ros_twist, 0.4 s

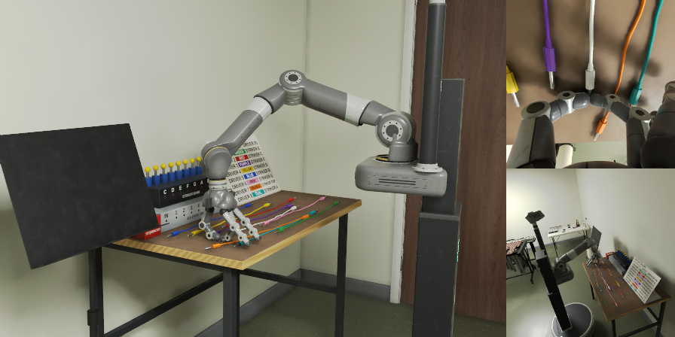R 571 293 6, -7 1 -100, -99 15 7, 0, tips 0 -14 158, 30 124 157, 0 8 161, -30 122 160. Base. Camera -202 1986 545, 36 -92 -16, -93 -37 1

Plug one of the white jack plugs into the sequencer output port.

twist: {linear: {x: -0.001, y: -0.001, z: 0.083}, angular: {x: 0.03, y: 0.21, z: 0.00}}
gripper: {position: 0.000}
thumb: {thumb_x: 0.000, thumb_y: 0.008, thumb_z: -0.002}
index: {index_x: 0.000, index_y: -0.016, index_z: 0.011}
middle: {middle_x: 0.000, middle_y: -0.007, middle_z: -0.002}
ring: {ring_x: 0.000, ring_y: -0.012, ring_z: 0.009}
cmd_vel: {linear: {x: 0.000, y: 0.000}, angular: {z: 0.000}}
